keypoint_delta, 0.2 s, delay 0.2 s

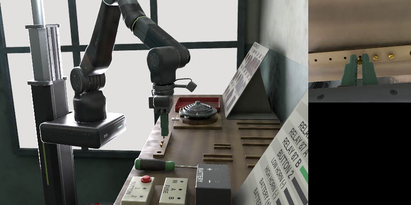R 21 336 1022, 0 100 0, -16 0 -99, 8. Base. Camera 378, -1 23 97, 100 4 0

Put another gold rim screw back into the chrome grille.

R508487508499500493502500508 B500500500
